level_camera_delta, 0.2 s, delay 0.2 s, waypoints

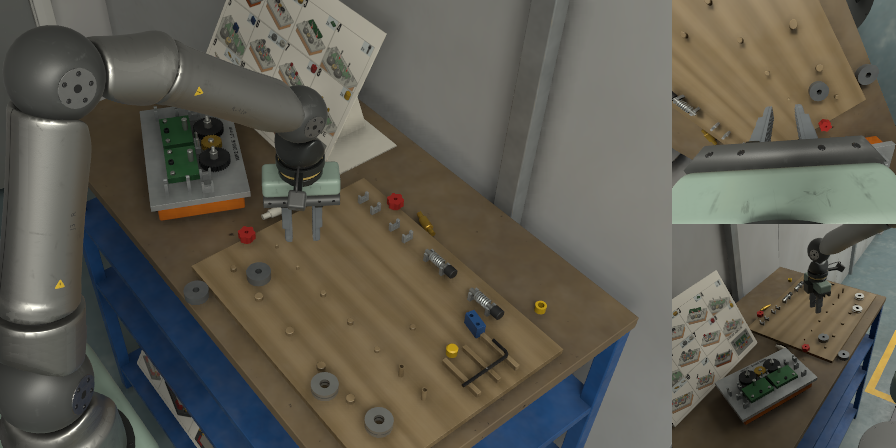R -48 926 913, 0 100 -1, -100 0 -7, 30. Base. Camera 1040, 0 71 71, 100 0 0

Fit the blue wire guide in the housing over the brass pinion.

R547504481500427500500 B500501500
